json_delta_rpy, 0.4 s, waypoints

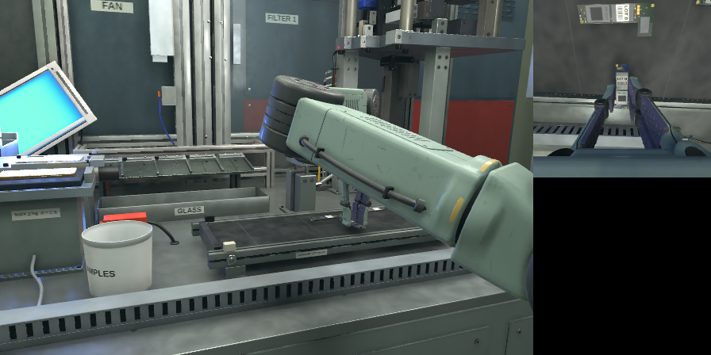R 551 -512 857, 0 0 -100, -67 -74 0, 19. Camera 342 363 1124, 43 -88 -20, -90 -44 1

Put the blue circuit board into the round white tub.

{"arm": {"position": {"x": 7.9, "y": 9.4, "z": 31.6}, "rotation": {"roll": 0.1, "pitch": 0.0, "yaw": 0.0}, "grip": 0.08}}
